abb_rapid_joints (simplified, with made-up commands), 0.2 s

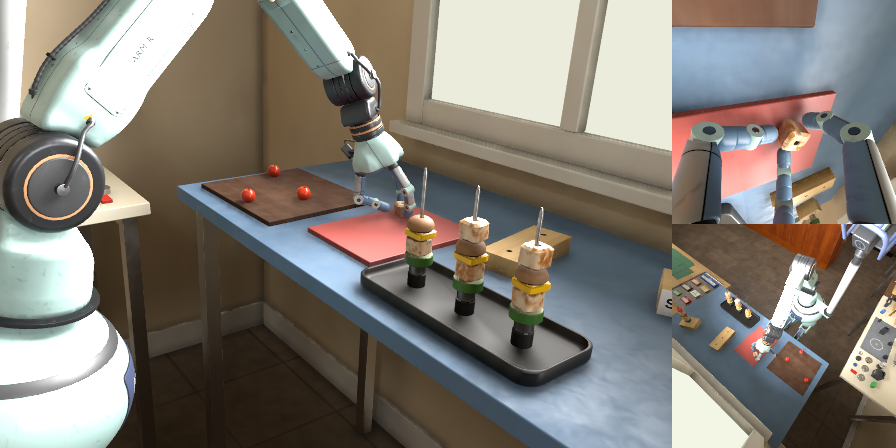R joints -19 26 96 -32 34 64, 556 134 26, 36 -14 -92, 87 -32 38, 37, tips 0 -16 133, 28 16 147, -28 16 147. Torso joints 190. Base. Camera -32 -816 405, 41 84 -35, 90 -43 3
MoveAbsJ [-19.2,26.1,96.4,-32.4,33.9,63.7], v10, fine, tool0;
g_MoveTo 37.5;
Set_thumb [0.0,-16.1,132.7];
Set_index [27.7,16.2,146.6];
Set_middle [-27.9,15.9,146.8];
Set_torso [189.8];
Set_base [0.0,0.0,0.0];

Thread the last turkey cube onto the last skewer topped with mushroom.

g_MoveTo 33.8;
Set_thumb [0.0,-16.5,132.3];
Set_index [25.7,14.2,147.6];
Set_middle [-24.9,14.9,147.9];
